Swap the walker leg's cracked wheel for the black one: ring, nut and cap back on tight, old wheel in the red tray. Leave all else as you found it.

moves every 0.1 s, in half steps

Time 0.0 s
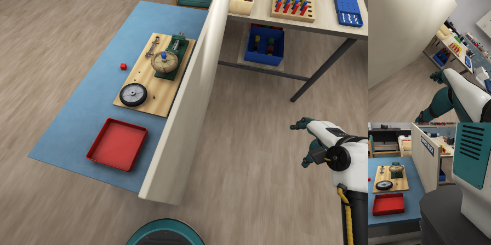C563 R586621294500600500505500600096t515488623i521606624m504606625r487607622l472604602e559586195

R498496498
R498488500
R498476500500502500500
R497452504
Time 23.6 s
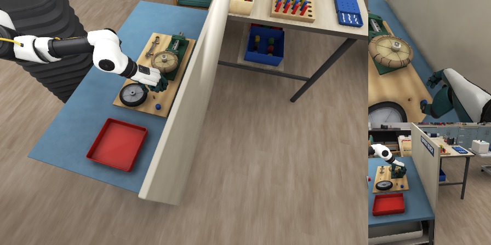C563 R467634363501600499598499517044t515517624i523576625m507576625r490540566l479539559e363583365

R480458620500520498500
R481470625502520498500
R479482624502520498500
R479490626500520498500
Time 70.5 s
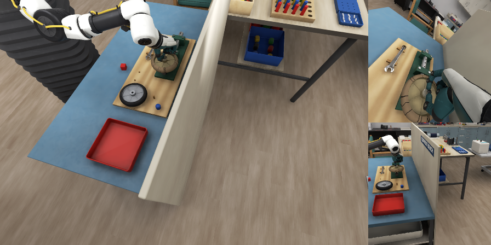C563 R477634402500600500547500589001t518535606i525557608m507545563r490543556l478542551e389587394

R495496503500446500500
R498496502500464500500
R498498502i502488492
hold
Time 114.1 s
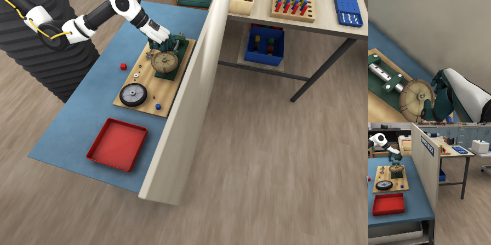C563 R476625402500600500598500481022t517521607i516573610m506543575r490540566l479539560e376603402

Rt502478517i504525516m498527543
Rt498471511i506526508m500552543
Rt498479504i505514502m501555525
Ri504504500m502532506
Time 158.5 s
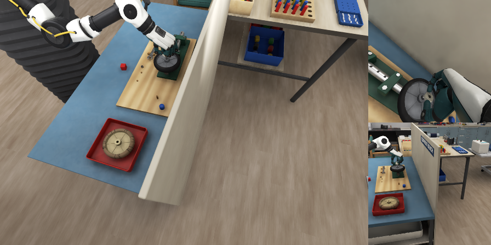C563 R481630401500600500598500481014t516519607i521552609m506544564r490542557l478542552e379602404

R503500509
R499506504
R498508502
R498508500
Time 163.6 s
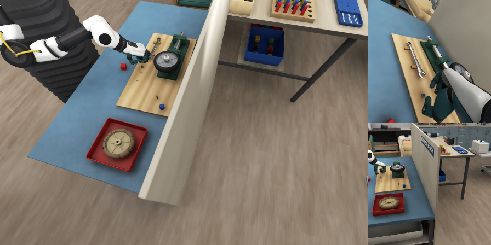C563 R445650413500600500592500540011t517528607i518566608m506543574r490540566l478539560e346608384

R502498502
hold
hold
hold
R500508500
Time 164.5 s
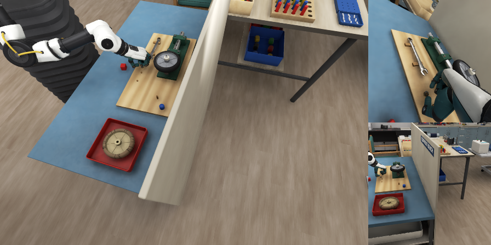C563 R445656412499600500592500539011t517528607i518566608m506543574r490540566l478539560e345610387

R500514502
R500510502
R498508502
hold
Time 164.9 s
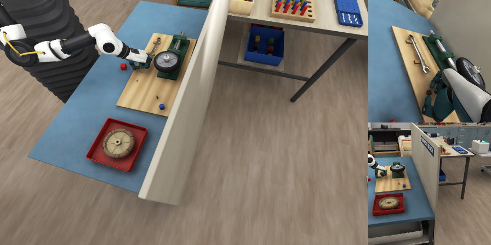C563 R445659412500600500592500539011t517528607i518566608m506543574r490540566l478539560e345611388

hold
R500498500i499500500
hold
Rt500505500i500496501
hold
Ri500495500
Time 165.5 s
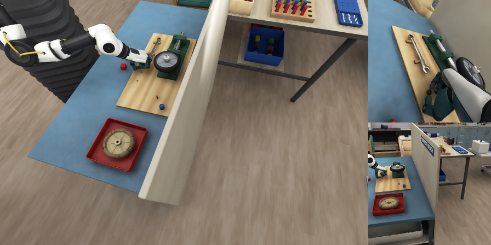C563 R445659412500600500592500539007t517531607i518563608m506543574r490540566l478539560e345610388

R498496502500502500500i501495500
R498490502t500501500i500495500
R500484502t500502500i500495500
R500480502t501503500i501495500
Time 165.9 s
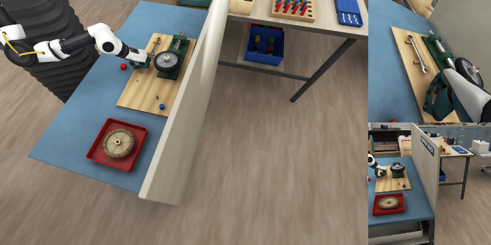C563 R445658412500600500592500538002t517533607i518557608m506543574r490540566l478539560e345610388

R500478502t501504500i501495500
R500478502t500503500i501495500
R499482504t500503499
R500488502t500503499i500498499
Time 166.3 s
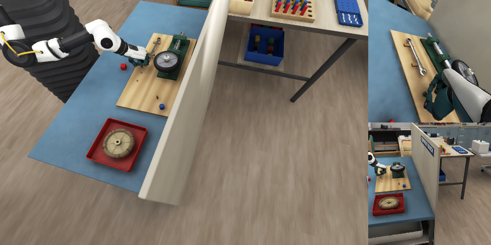C563 R445654412500600500592500538000t518537607i519552608m506543574r490540566l478539560e345609386

R500492502t500504500
R500494502t500504500
Rt500504500
Rt500502498i500497498m500500499r500500499
R500498502500498500500i501496498m500500498r500500498l501500498
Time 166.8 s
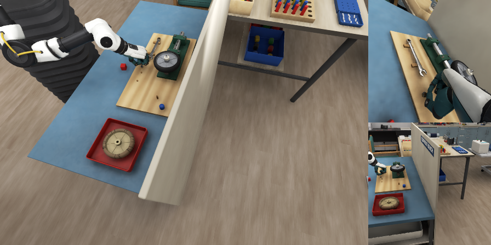C563 R445653412500600500592500538000t517541607i519552608m506543574r490540566l478539560e345609386

R500504502500492500500t500498499i500500499m500500499r500500499l501500499
R498512502500488500500t500493501i499509500
R498516502498488500500t500490499i498514500m500500501r500500501l500500501
R496516501500488500500t500490500i498512500
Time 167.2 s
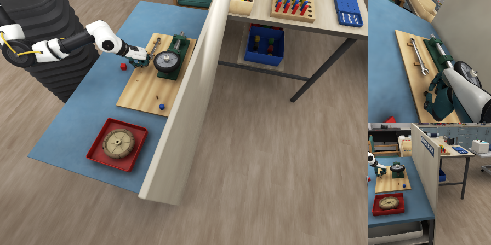C563 R445656412500600500589500545002t517534606i518559608m506543573r490540565l479539559e346609386

R497512504500492498500m500500501r500500501
R500510502
R500508502
R500504502
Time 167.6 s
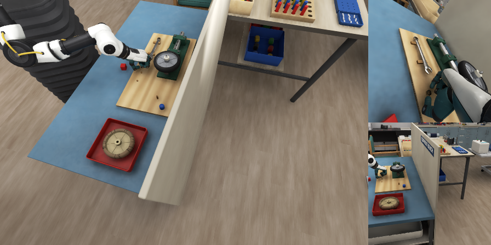C563 R445659412500600500588500548011t517528606i517566608m506543574r490540566l479539559e345609386

hold
hold
R498498502
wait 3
Rt500505500i500496500
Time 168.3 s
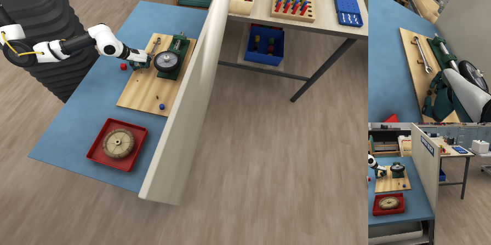C563 R445659412500600500588500548011t517528606i517566607m506543574r490540566l479539559e345609386

hold
Ri500496500
Rt500502500i500496500
Ri500496500
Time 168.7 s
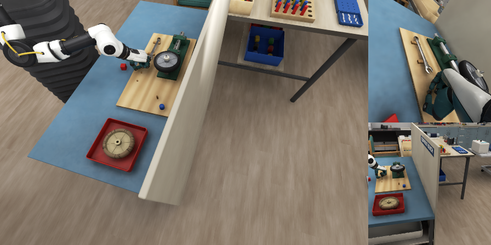C563 R445659412500600500588500548003t517533606i518560607m506543574r490540566l479539559e345609386

Rt500502500i500496500
Rt500503500i500496500
Rt500500499i500499499
Rt501502498i501497498m500500498r500500498l500500498
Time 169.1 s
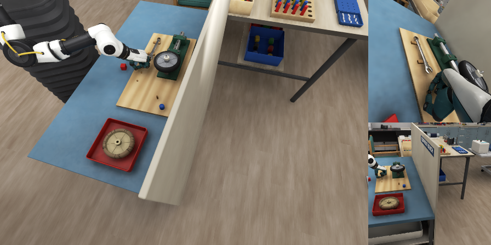C563 R445659412500600500588500548002t517533606i518559607m506543574r490540566l479539559e345609386

Rm500500497r500500497l501500497
Rt500503499m500500497r500500497
R500496502t500503499i500497499m500500497r500500497l501501497
R500492502m500500497r500500497
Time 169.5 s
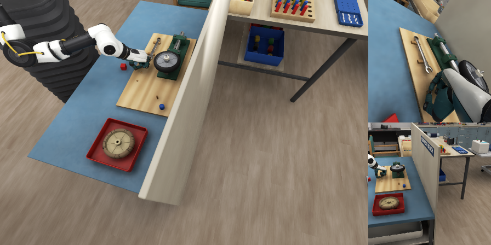C563 R445659412500600500588500548002t518534606i518558607m507543570r490540562l479540555e345609386

R500488502m500500497r500500497l500500498
R500486502t500503499i501496499m500500497r500501497l500500498
R498484502
R498482502t500504499m500501498l500501499
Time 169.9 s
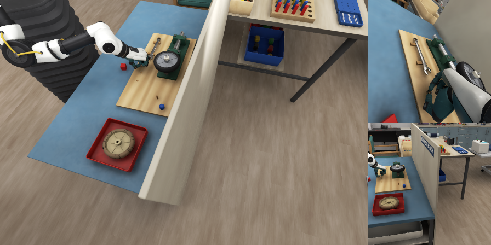C563 R444657412500600500588500548001t518534606i519558608m507543567r490541559l479540553e345609385

R500482500
R500482500m500501498r500501499l500501499
R500484502
R500488502
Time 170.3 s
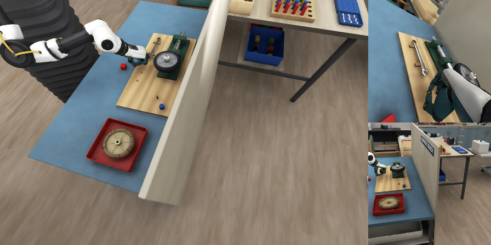C563 R445654412500600500588500548002t518534606i519558608m507545564r490542558l478541552e346608384

hold
hold
hold
R500484502
R504466501500498502500
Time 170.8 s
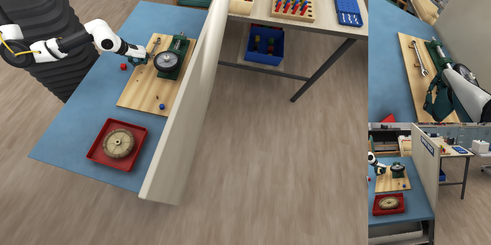C563 R445652412500600500588500548002t518534606i519558608m507545564r490542558l478541552e346607383

R521442495500494502500
R540424489500488500500
R562420484500484500500
R574424480500482500500
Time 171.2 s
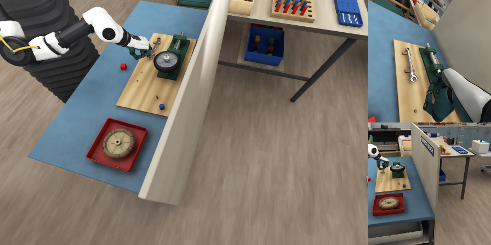C563 R453639410500600500584500554002t518534606i519558608m507545564r490542558l478541552e356601378

R585430480500478500500
R587436476500478500500
R585444478500478500500
R579450479500480498500i501495497
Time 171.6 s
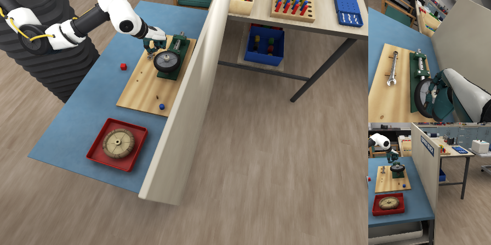C563 R471626404499600500574500567002t517534606i519558608m507545564r490542558l478541552e377593386

R555466489500486498500
R534476493498490498500
R512488498
hold
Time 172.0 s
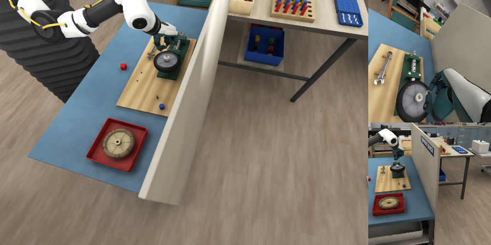C563 R480621402500600500568500573002t518534607i519558608m507545564r490542558l478541552e388587392

hold
hold
hold
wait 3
R496494499
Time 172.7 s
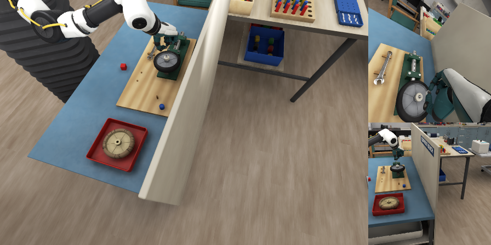C563 R480621402500600500568500573002t518534607i519558608m507545564r490542558l478541552e388587392

hold
hold
hold
R498502502
R496514501e502516498
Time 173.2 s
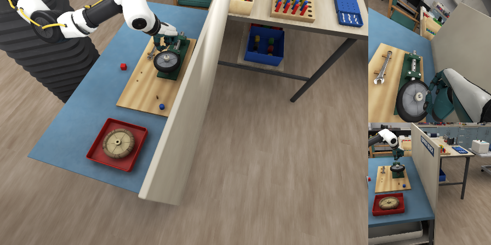C563 R480622402500600500568500573002t518534607i519558608m507545564r490542558l478541552e387587392

R496524501e503528496
R496526501e503532496
R500506502500500500500e505514497
R498496502
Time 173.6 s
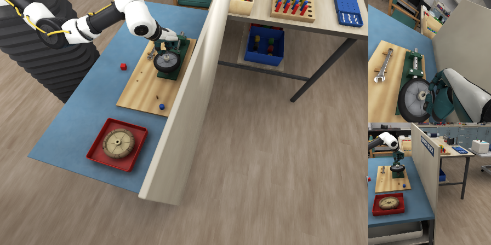C563 R480626402500600500568500573002t518534607i519558608m507545564r490542558l478541552e387593391

hold
hold
Rt502504498i500496498
hold
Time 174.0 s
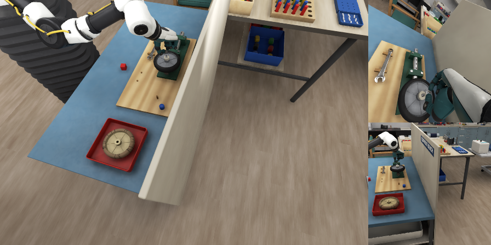C563 R480626402500600500568500573002t518534607i519558608m507545564r490542558l478541552e388593391

R498500502503500505500
R498504502509500510500
R500508500514500514500
R500510500517500517500
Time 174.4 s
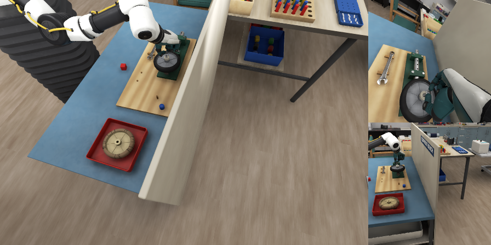C563 R480628402492599507568500573002t519534607i518557608m507545564r490542558l478541552e390590393

R498510500515500517500
R498508502512500512500
R495502503507500507500
R496498501
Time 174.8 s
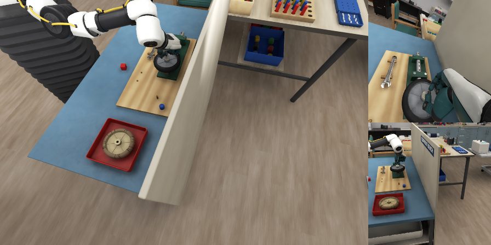C563 R480630402484597515568500573002t519534607i518557608m507545564r490542558l478541552e395585395

hold
R498496502500500500500t499505498
hold
hold
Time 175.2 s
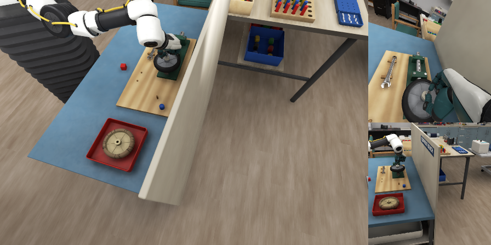C563 R480630402483597515568500573002t518534607i518557608m507545564r490542558l478541552e396585396

R496498499494500511500
R496500499491500519500
R497498504493500515500
R495498503
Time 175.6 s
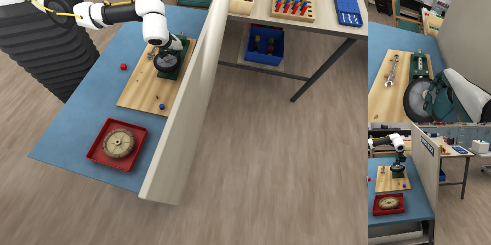C563 R480631402474596512568510573002t518534607i518557608m507545564r490542558l478541552e401579400

R494498501
R494498499498500498500
R496498501495500491500
R496498501492500485500
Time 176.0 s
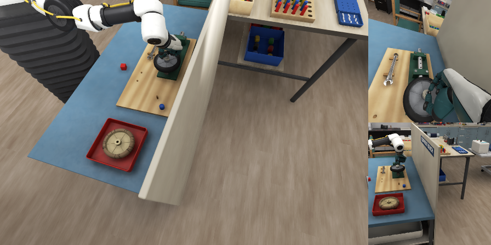C563 R480631402478597509568509573002t518534607i518557608m507545564r490542558l478541552e400581400

R494498501491500480500
R493498503491498478500
R493498503492498476500
R493498503491500478500
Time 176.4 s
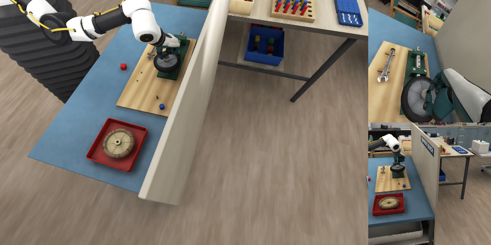C563 R480632402494600502568502573001t518535607i518558608m507545564r490542558l478541552e391591394

R495498503494500485500
R495498503497500491500
R495498503499500496500
hold
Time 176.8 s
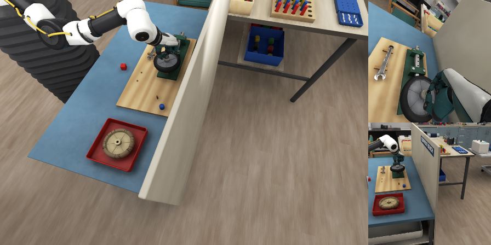C563 R480632402500600500569500573001t518535607i518558608m507545564r490542558l478541552e387594392

hold
R496500499500538500500t501505498i501494497
R496500499500576500500t501507497i502492496r499501499
R494500499500594500500m500500499l500501499
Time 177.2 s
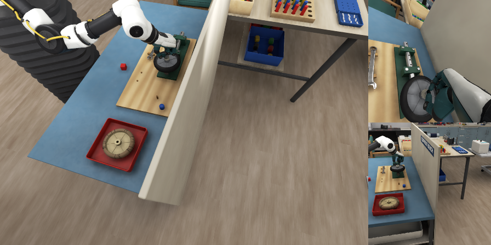C563 R480632401500600500590500544001t518535607i519558608m507545564r490542557l478541552e382599391

R494500499500598500500
R494500501500600500500r500501499
R493500503500602500500
R493500503498602500500
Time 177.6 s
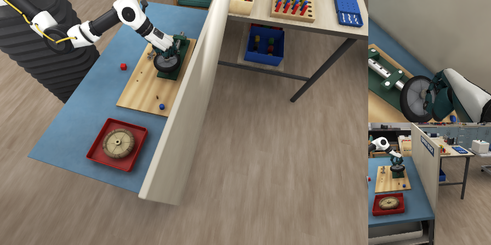C563 R479632401500600501596500473001t518535607i519558608m507545563r490543556l478542551e378607402

R493500503498604500500
R493500503500606500500
R493500503500606502500
R495500503498604502500
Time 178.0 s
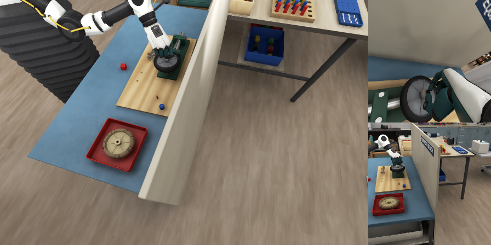C563 R478632401500600501551501414001t518535607i519558608m507545563r490543556l478542551e385606419

R495500503498604502500
R495500503500592502500
R495500503500578502500
R497500504498568500500
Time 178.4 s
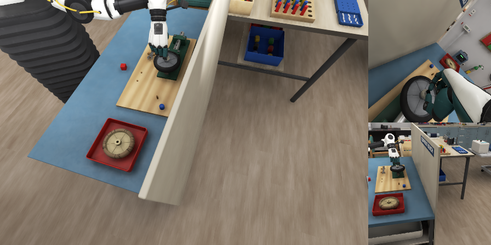C563 R478632402501600500490500400002t518534607i519557608m507545563r490543556l478542551e398592429

R498500502498552500500
R496498501500526502500
hold
hold
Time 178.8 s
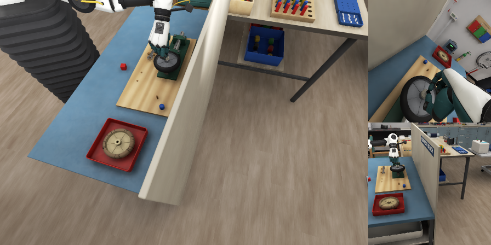C563 R478632402500600500473500404002t518534607i519557608m507545563r490543556l478542551e404583432

R498502502500498500500t501506497i501494497
R500504502500490500500t500502499i500498499
R500504502500468500500t500499500i500501500
R498502502500444500500t500496501i499503500
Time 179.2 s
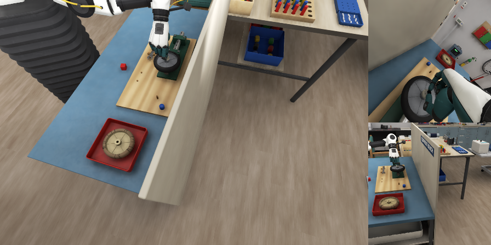C563 R478632402501600500489500401003t518534606i519558608m507545563r490543556l478542551e401587431

R496500499500434502500i500504500
R498498500500424500500t500497500
R498496500500406500500t500500499i500503500m500500502r500499501l500499501
R496496499500390500500t500501500i499502500m500499505r500500503l500500503
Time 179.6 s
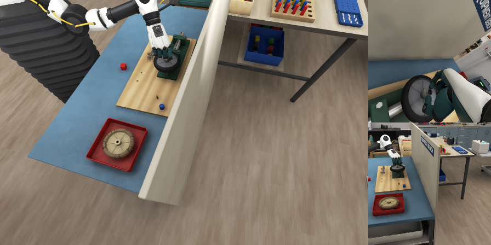C563 R478633402500600500550500413008t518531606i519563608m507544565r490543557l478542552e389603424

R498494500500384500500i499501500m500499507r500499504l500499504
R502496500500382498500i499500500m500499507r500499503l501498506
R502496500502382498500m500500505r500497504l501498503
R502496500502384500500m500500503r500498504l500500502
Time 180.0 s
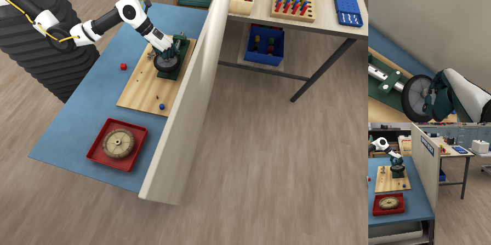C563 R478633401499600499598500481007t518531607i518563608m507543573r490540562l478540557e378608406

R502494502502392500500r500499505l500500502
R502494502502398498500r500500502
R500494502502402498500m500500501r500500502
R500494502502406500500
